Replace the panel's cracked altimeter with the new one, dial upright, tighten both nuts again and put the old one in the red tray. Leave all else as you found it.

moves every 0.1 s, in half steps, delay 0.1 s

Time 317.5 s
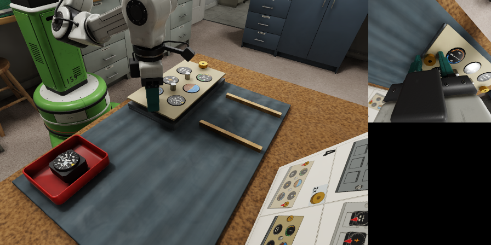C541 R483592371500600501480500598044e421563422

R500498500500532500500e486490489
R498498500500538500500e492494497
R500500502500540500500e500500502
R500500500500540500500e500500500
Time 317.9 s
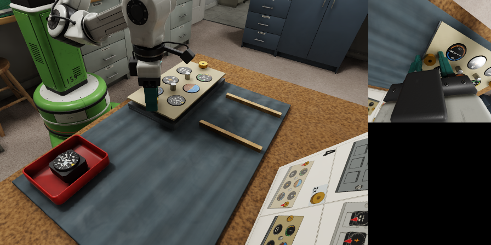C541 R483592371500600500499500600044e419561421

R500500500500536500500
R500498500500522500500e500500500
hold
hold
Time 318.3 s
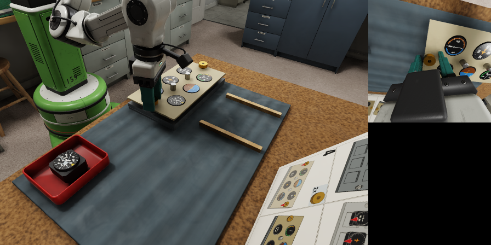C541 R483592371501600501523499597044e420562421

hold
R500500500500500500493
hold
hold
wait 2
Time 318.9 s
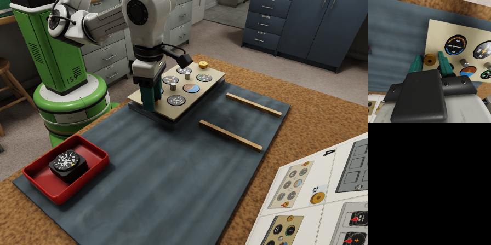C541 R483592371500600500524500597040e419561421

R500500500500500500493
hold
R500498500500500500493
hold
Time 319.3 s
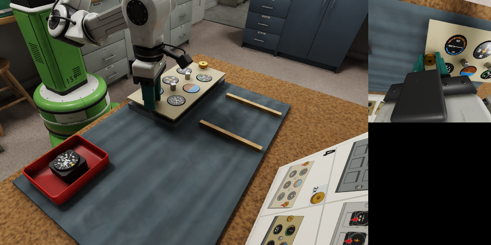C541 R483592371500600500524500597029e419561421

hold
hold
R500498500500500500493
R500498500500500500504
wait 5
R498500500500504500500
R498500500500506500500
hold
R500500500500500500500
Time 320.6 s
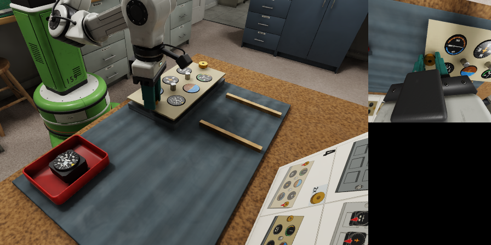C541 R483592371501600500526499597029e420562421

hold
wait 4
R500502498500502500500
hold
hold
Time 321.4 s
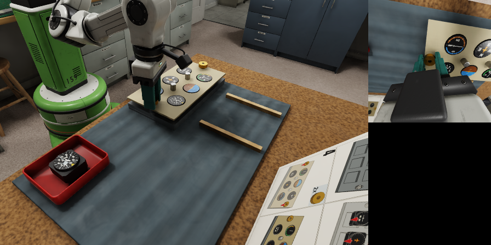C541 R483592371500600501527499596029e420562421

R500500500
hold
hold
hold
hold
R500500500500500500516
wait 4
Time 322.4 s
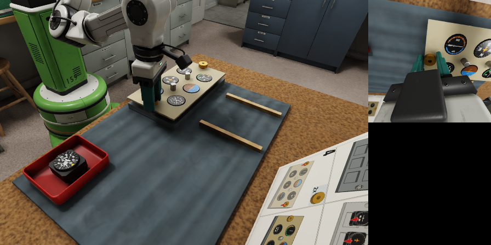C541 R483592371500600500527499596039e420562421

hold
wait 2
R500498500500474500500
R500498500500430500500
R498500500500400500500
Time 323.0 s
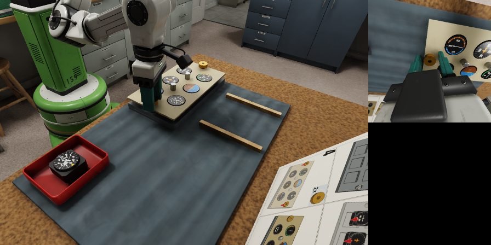C541 R483592371500600501520499598045e419561421

R498500502500390500500
R500498502500386500500
R500498500500386500500
R500500498500388500500
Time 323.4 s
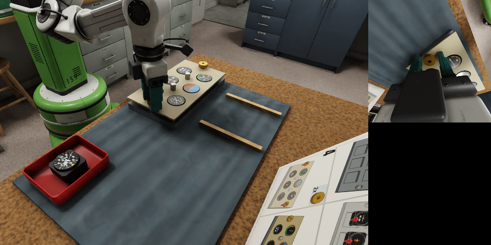C541 R483592371500600500444500583045e414556416

R500500500500388500500
R500498502500386500500
R500498500502386500500
R500500498502388500500
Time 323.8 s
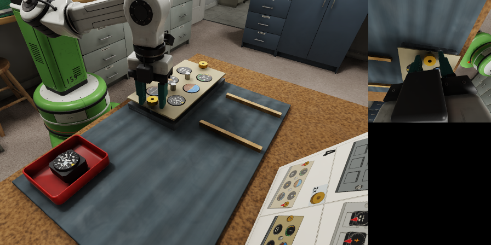C541 R483592371499600500401499514045e409550412

R500500500500388500500
R500498500500412500500
R500498500500456500500
hold
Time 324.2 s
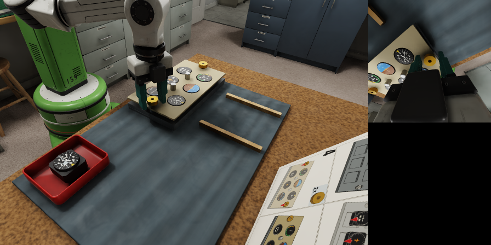C541 R483592371499600500419499441045e406542407

hold
hold
hold
R498500500500500500493
hold
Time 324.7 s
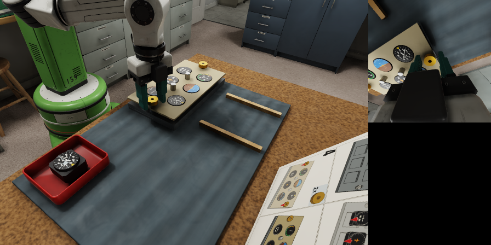C541 R483592371499600500422499437045e406542407

hold
R500498500500500500493
hold
R500498500500500500493
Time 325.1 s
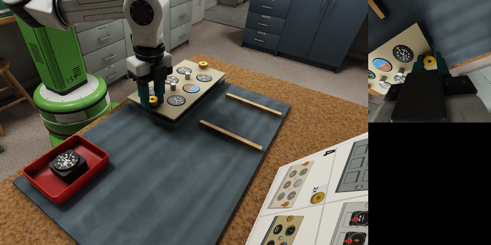C541 R482592371499600500423499437033e405542407

hold
R500500500500502500493
hold
R500500500500500500500
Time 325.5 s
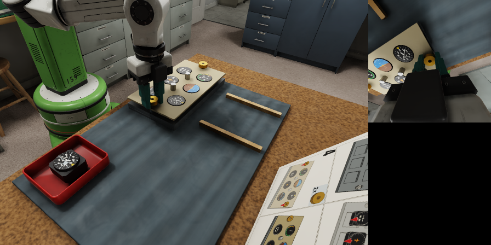C541 R482592371499600500422499437028e406542407

hold
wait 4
R498500500500518500500
R500500500500548500500
R500500500500570500500
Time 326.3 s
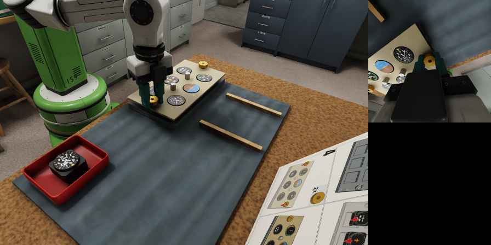C541 R483592371499600500416499445028e406543407

R500500500500576500500
R500500500500576500500
R500500500500578500500
R500500500500578500500
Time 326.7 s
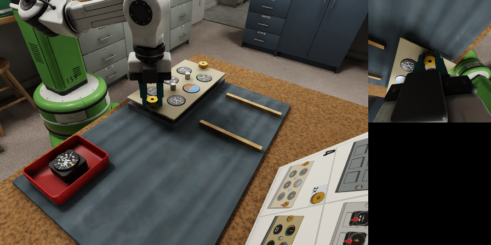C541 R483592371499600500400499498028e409550412

R500498500500578500500
R498498500500576500500
R498500500500576500500
R498500500500578500500
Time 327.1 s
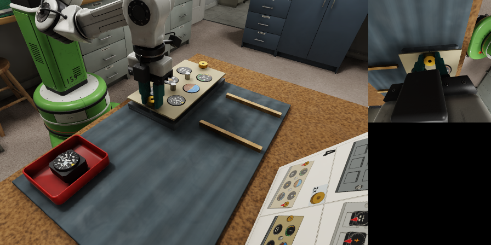C541 R483592371500600501415500553028e415557417

R500500500500578500500
R500500500500578500500
R500498500500578500500
R500498500500576500500
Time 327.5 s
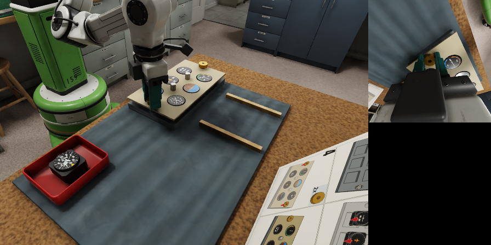C541 R483592371500600501458499591028e421562422

R500500500500576500500
R500498500500572500500
R500498500500546500500
hold
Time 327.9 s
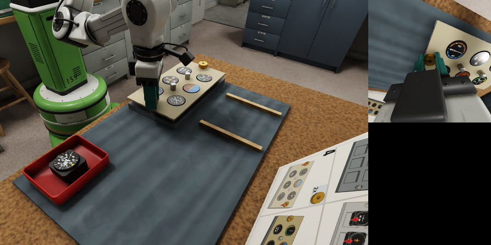C541 R483592371500600501510499599028e421563422

hold
hold
R500500500500500500516
hold
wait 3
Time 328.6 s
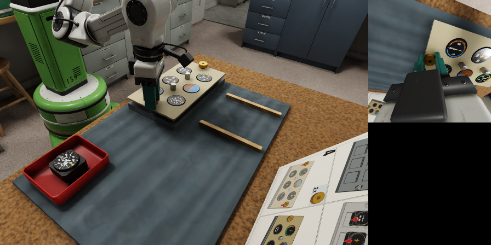C541 R483592371500600500513499599029e421563422

hold
hold
hold
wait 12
R500498500500516500500e487492492
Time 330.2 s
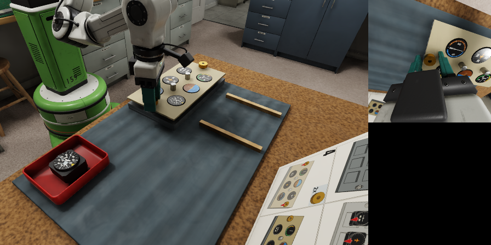C541 R483592371500600501513499599044e421563422

R500500500500528500500
R498500498500522500500
hold
hold
